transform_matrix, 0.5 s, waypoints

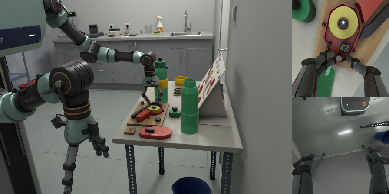R 544 -237 163, 0 0 -100, 0 100 0, 126, tips 0 -75 146, 12 74 147, -12 74 147. L 443 506 46, 5 3 -100, -91 -42 -6, 27, tips 0 23 146, 12 -21 147, -12 -21 147. Base. Camera 884 -638 536, -36 86 -36, 93 37 -5
right matrix: -1.000 0.000 -0.002 0.544 0.000 1.000 -0.002 -0.237 0.002 -0.002 -1.000 0.163; gripper: 0.126; thumb: 0.000 -0.075 0.146; index: 0.012 0.074 0.147; middle: -0.012 0.074 0.147
left matrix: 0.418 -0.907 0.050 0.443 -0.909 -0.417 0.033 0.506 -0.009 -0.059 -0.998 0.046; gripper: 0.027; thumb: 0.000 0.023 0.146; index: 0.012 -0.021 0.147; middle: -0.012 -0.021 0.147
base: 0.000 0.000 0.000

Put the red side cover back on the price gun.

right matrix: -1.000 0.000 -0.002 0.544 0.000 1.000 -0.002 -0.237 0.002 -0.002 -1.000 0.164
left matrix: 0.417 -0.907 0.050 0.443 -0.909 -0.416 0.032 0.505 -0.009 -0.059 -0.998 0.070; thumb: 0.000 0.022 0.145; index: 0.012 -0.022 0.146
